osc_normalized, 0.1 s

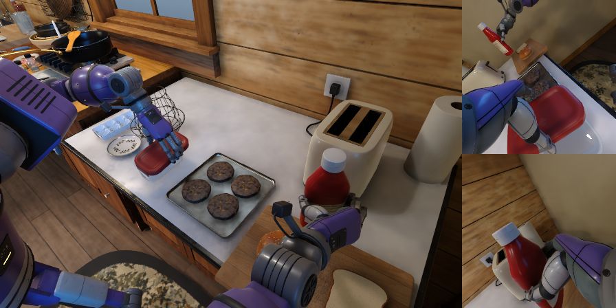R 676 17 191, 13 90 -43, 99 -13 2, 69, tips 15 6 125, 20 90 125, 4 90 126, -13 86 122. L 299 343 106, -4 14 -99, -70 71 13, 94, tips 16 7 124, 20 -103 125, 4 -101 125, -13 -101 122. Camera 484 -301 613, 3 76 -65, 99 -10 -7

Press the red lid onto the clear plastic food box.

[0.000, 0.000, 0.000, 0.000, 0.000, 0.000, -0.14, 0.000, 0.000, 0.000, 0.000, 0.000, 0.000, 0.000, 0.000, 0.000, 0.000, 0.000, 0.000, -0.049, 0.050, -0.001, -0.011, 0.001, -0.004, -0.63, 0.000, 0.000, 0.000, 0.000, 0.000, 0.000, 0.000, 0.000, 0.000, 0.000, 0.000, 0.000]
